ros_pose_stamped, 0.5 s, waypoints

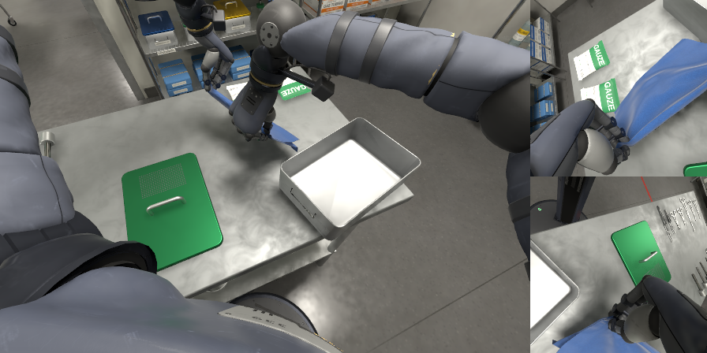R 466 164 153, 43 -1 -90, -82 42 -40, 0, tips 15 38 125, 22 50 126, 4 49 127, -13 47 121, -28 49 109. L 575 354 153, -39 22 -89, -79 41 45, 0, tips 15 -33 124, 22 -46 124, 4 -45 124, -12 -47 122, -28 -49 109. Camera 127 19 540, 51 21 -84, 37 -93 -1
right_pose: {position: {x: 0.4659, y: 0.1636, z: 0.1534}, orientation: {x: -0.525, y: 0.822, z: -0.123, w: 0.185}}
right_gripper: {position: 0.0000}
right_thumb: {thumb_x: 0.0150, thumb_y: 0.0377, thumb_z: 0.1251}
right_index: {index_x: 0.0217, index_y: 0.0505, index_z: 0.1257}
right_middle: {middle_x: 0.0044, middle_y: 0.0493, middle_z: 0.1266}
right_ring: {ring_x: -0.0126, ring_y: 0.0470, ring_z: 0.1214}
right_little: {little_x: -0.0279, little_y: 0.0490, little_z: 0.1093}
left_pose: {position: {x: 0.5746, y: 0.3539, z: 0.1533}, orientation: {x: 0.505, y: -0.832, z: -0.203, w: 0.111}}
left_gripper: {position: 0.0000}
left_thumb: {thumb_x: 0.0150, thumb_y: -0.0329, thumb_z: 0.1236}
left_index: {index_x: 0.0217, index_y: -0.0464, index_z: 0.1242}
left_middle: {middle_x: 0.0040, middle_y: -0.0445, middle_z: 0.1245}
left_ring: {ring_x: -0.0125, ring_y: -0.0470, ring_z: 0.1220}
left_little: {little_x: -0.0280, little_y: -0.0494, little_z: 0.1093}

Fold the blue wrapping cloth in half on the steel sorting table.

right_pose: {position: {x: 0.4094, y: 0.1971, z: 0.0832}, orientation: {x: -0.525, y: 0.820, z: -0.129, w: 0.189}}
right_thumb: {thumb_x: 0.0159, thumb_y: 0.0535, thumb_z: 0.1199}
right_index: {index_x: 0.0204, index_y: 0.0420, index_z: 0.1228}
right_middle: {middle_x: 0.0045, middle_y: 0.0432, middle_z: 0.1240}
right_ring: {ring_x: -0.0125, ring_y: 0.0473, ring_z: 0.1211}
right_little: {little_x: -0.0278, little_y: 0.0490, little_z: 0.1093}
left_pose: {position: {x: 0.5187, y: 0.3845, z: 0.0816}, orientation: {x: 0.505, y: -0.833, z: -0.196, w: 0.109}}
left_thumb: {thumb_x: 0.0167, thumb_y: -0.0428, thumb_z: 0.1211}
left_index: {index_x: 0.0197, index_y: -0.0413, index_z: 0.1219}
left_middle: {middle_x: 0.0043, middle_y: -0.0428, middle_z: 0.1230}
left_little: {little_x: -0.0280, little_y: -0.0493, little_z: 0.1094}
